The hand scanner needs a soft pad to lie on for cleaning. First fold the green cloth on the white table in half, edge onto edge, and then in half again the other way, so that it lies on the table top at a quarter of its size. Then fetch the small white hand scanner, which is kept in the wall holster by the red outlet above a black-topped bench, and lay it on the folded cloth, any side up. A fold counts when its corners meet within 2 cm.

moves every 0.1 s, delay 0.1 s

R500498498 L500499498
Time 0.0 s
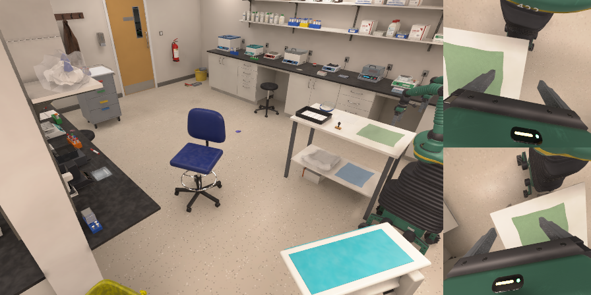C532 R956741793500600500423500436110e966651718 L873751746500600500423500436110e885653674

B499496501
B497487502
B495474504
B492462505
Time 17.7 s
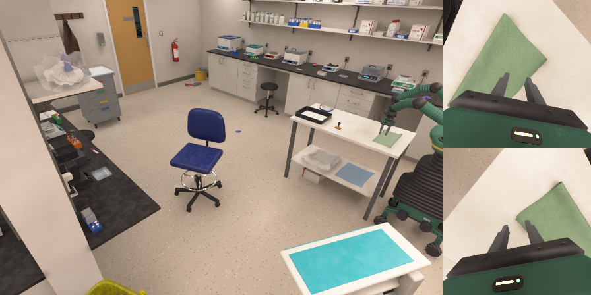C532 R921801837502600497519497402042e967688795 L888801787497600503404497529042e885691719

R503497498499517499500 L530497502501483500500
R503497498499517499500 L530497502501483501500e514493510
R502497497499518499500 L531497502501483501500
R503498498499518499500 L532498503501483500500
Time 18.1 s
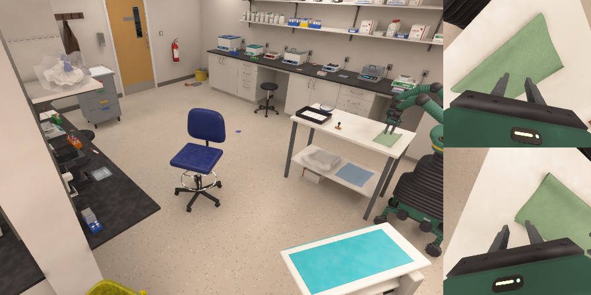C532 R921801836502600495493495400042e966688794 L900801789495600503400495505042e892687723

R503499498499518499500 L533499506502483500500
R503500497499517499500 L534499508501483500500
R504500497499517499500 L536500510501483500500
R504501497499518499500 L537501512501483500500
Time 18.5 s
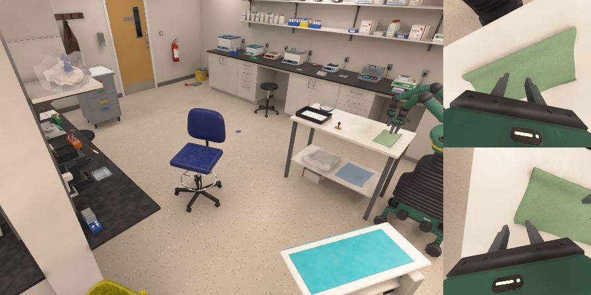C532 R922801836502600493470494405042e966688793 L912801792495600504402495483042e898685728

R504502497499518499500 L538502514502483501500e522505521
R504502497500518499500 L540503516502483501500
R504503497500517500500 L540504518501483500500
R504503497499517500500 L540504519501483500500
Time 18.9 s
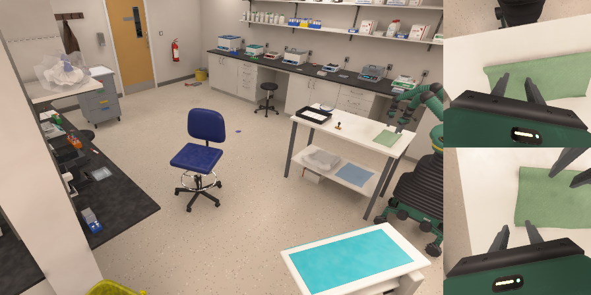C532 R924803835501600492444494418042e965688792 L930803800492600504410495456042e911688739

R504504497499518499500 L541504519502483500500
R503503496499516499500 L537503517502485501500
R503502497500512499500 L529502513501488501500
R502501498500508500500 L519500509501493500500
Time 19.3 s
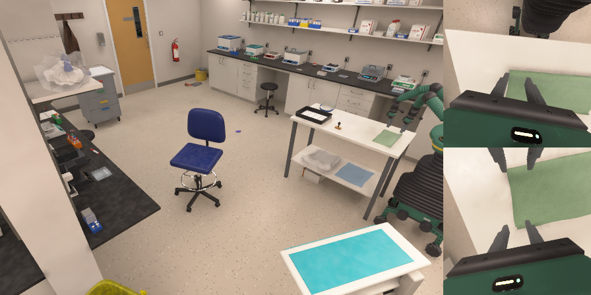C532 R925805834500600491428493431042e964688792 L944805806491600503421494439042e921691746

L508500502501497500500
R499498498500501500500
R499498498
L500498499
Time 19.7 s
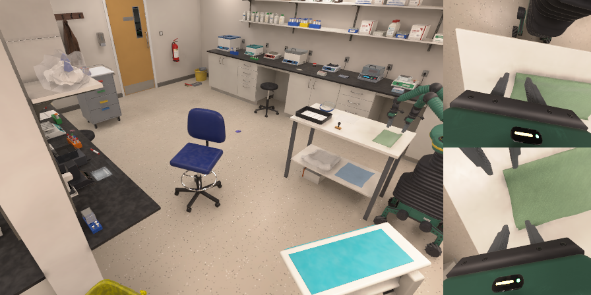C532 R926805834500600490424493435042e964688792 L948805808490599503424495435042e925693748

hold
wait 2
R500498498
L499498498
hold
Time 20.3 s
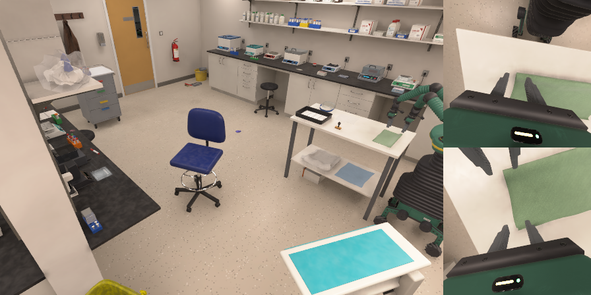C532 R926805834500600490424493435042e964688792 L948805808490599503424495435042e925693748

hold
hold
R499507499 L498507501
R499515499 L495515503
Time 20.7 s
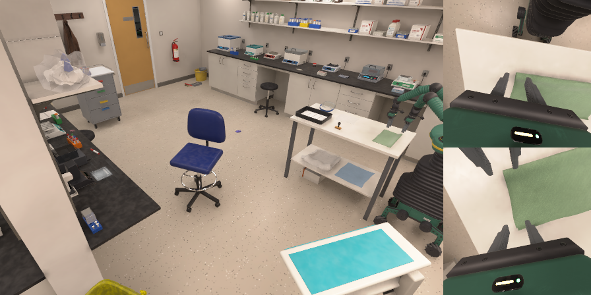C532 R926805834500600491424493435042e964688792 L947805808490599503424495435042e925693748

R499518499 L495519503
R499516500 L496517502
R499514499 L498514500
R500510498 L499509499
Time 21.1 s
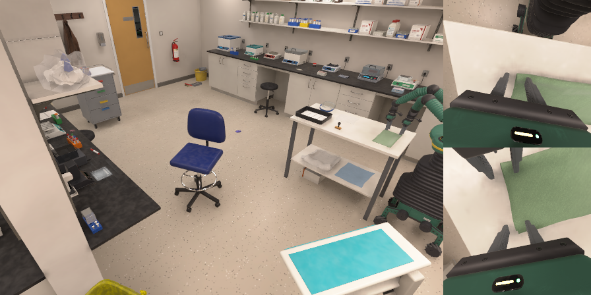C532 R925813834500600490424493435042e962693794 L946813810490600503424495435042e925698750

R501505498 L500505498
hold
hold
R499501498500501500492 L499501498500501500492
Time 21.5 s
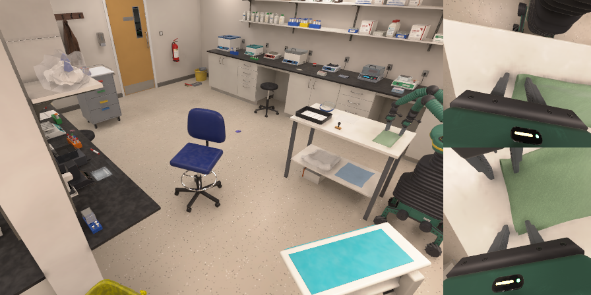C532 R925815834500600491424494435042e962694795 L946815810491599504424495435042e925700751

R498501497500501500485 L497501497500501500486
R496501495499500500500 L496501495
R494501493499499500492 L495501495499500500492
R494501493 L494501494
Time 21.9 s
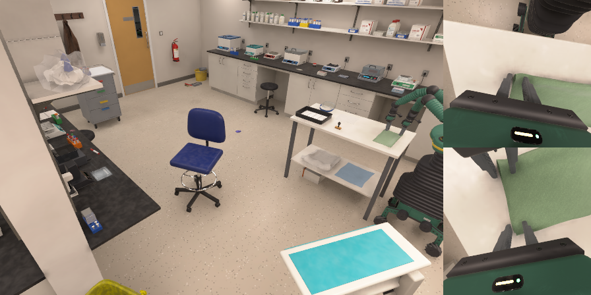C532 R925815834500600491424494435022e961695794 L945815809491599504424495436022e925699750

R496500495499500500493 L495501495500499500493
R496500495 L495501495
R497501496500500500496 L497501496500500500495
R497501496 L496501496
